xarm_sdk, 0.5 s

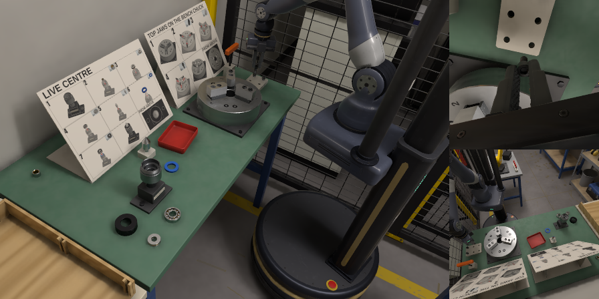R 516 33 127, 0 0 -100, -69 -72 0, 14. Base. Camera -291 1123 863, 47 -57 -67, -70 -71 11
arm.set_servo_cartesian([516.4, 33.1, 126.9, 180.0, -0.2, -43.8])
arm.set_gripper_position(107)
base.move(0.0, 0.0, 0.0)

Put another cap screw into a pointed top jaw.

arm.set_servo_cartesian([520.7, 148.9, 188.6, 179.9, -0.2, -43.3])
arm.set_gripper_position(76)
base.move(0.1, -0.2, 0.0)
